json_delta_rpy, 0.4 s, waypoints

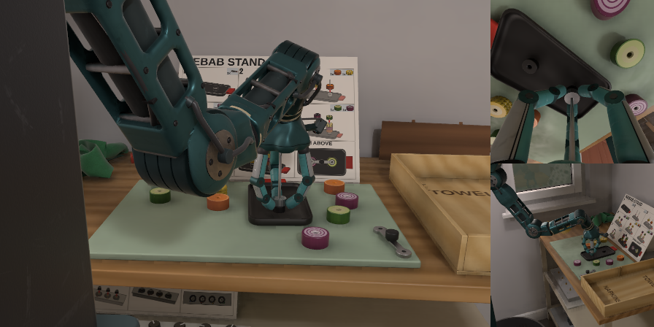R 529 -206 42, -1 1 -100, -99 -15 1, 24, tips 0 -20 153, 17 10 152, -17 10 153. Camera -232 -166 331, 96 3 -28, 3 -100 0

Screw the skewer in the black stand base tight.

{"arm": {"position": {"x": -0.2, "y": 0.0, "z": -0.5}, "grip": 0.22, "thumb": {"thumb_x": 0.0, "thumb_y": -3.6, "thumb_z": -0.6}, "index": {"index_x": 2.5, "index_y": 1.5, "index_z": -0.6}, "middle": {"middle_x": -3.7, "middle_y": 2.4, "middle_z": -0.6}}}
